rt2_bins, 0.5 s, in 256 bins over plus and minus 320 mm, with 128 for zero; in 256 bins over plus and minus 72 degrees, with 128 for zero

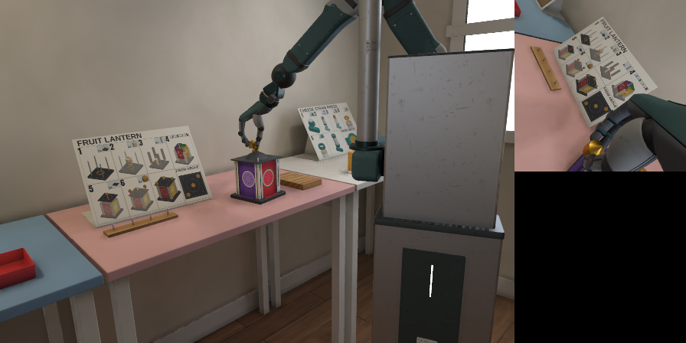R 47 559 229, 1 0 -100, -1 100 -1, 17, tips 15 30 124, 21 62 125, 4 63 125. Base. Camera -1062 -6 437, 87 43 -24, 43 -90 -4

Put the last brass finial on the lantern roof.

0 128 128 128 128 128 128 247 128 128 128 128 128 128 128 128 128 181 132 143
